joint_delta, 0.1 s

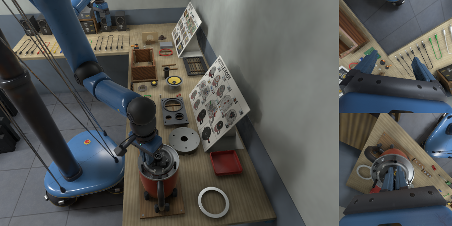R joints 92 21 84 0 -105 -103, 67 -694 229, 0 0 -100, -20 98 0, 9. L joints 12 18 97 0 -114 -3, 520 309 271, 0 0 -100, -16 99 0, 94. Torso joints 827. Base. Camera -157 -1033 841, 49 51 -70, 72 -69 0

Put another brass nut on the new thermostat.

R500498493500509500491 B500500500
